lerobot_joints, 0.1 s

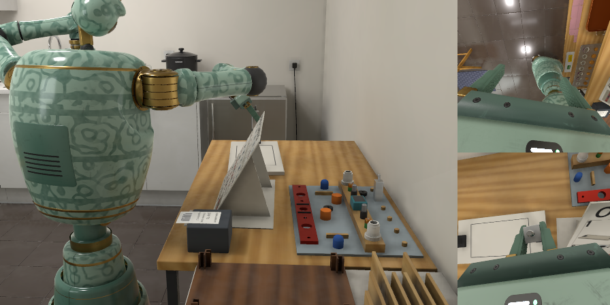R joints 96 38 -91 84 98 -124 -29, 604 -332 223, 26 -52 -81, -89 -45 0, 24. L joints 145 60 -116 115 157 -118 91, 394 295 369, 0 0 -100, 0 -100 0, 110. Torso joints 330. Base. Camera -1058 -908 609, 88 37 -28, 38 -92 -2
{"right_j1.pos": 96.1, "right_j2.pos": 38.0, "right_j3.pos": -91.5, "right_j4.pos": 84.3, "right_j5.pos": 98.2, "right_j6.pos": -123.6, "right_j7.pos": -29.5, "right_grip.pos": 22, "left_j1.pos": 145.4, "left_j2.pos": 60.4, "left_j3.pos": -115.9, "left_j4.pos": 114.9, "left_j5.pos": 157.4, "left_j6.pos": -118.3, "left_j7.pos": 90.7, "left_grip.pos": 100, "t1.pos": 329.7, "forward.pos": 0.0, "left.pos": 0.0, "turn_left.pos": 0.0}

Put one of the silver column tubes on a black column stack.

{"right_j1.pos": 95.4, "right_j2.pos": 37.9, "right_j3.pos": -91.4, "right_j4.pos": 84.1, "right_j5.pos": 97.3, "right_j6.pos": -122.8, "right_j7.pos": -29.7, "right_grip.pos": 0, "left_j1.pos": 145.4, "left_j2.pos": 60.4, "left_j3.pos": -115.9, "left_j4.pos": 114.9, "left_j5.pos": 157.4, "left_j6.pos": -118.3, "left_j7.pos": 90.7, "left_grip.pos": 100, "t1.pos": 329.8, "forward.pos": -0.1, "left.pos": -0.1, "turn_left.pos": 0.0}
